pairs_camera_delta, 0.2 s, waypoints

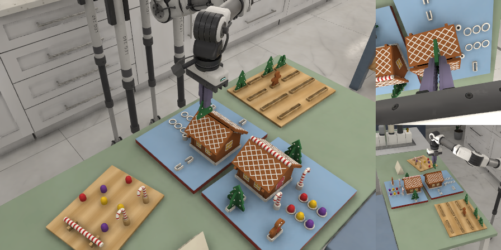R 48 -65 907, 0 72 69, -67 -51 54, 5. Base. Camera 781, 0 -73 -68

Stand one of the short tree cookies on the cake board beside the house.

position x=-39 y=+49 z=-12 rotation rx=-0.5 ry=-0.2 rz=-0.3 grip=-5 | base forward=+0 left=+0 turn_left=+0.0
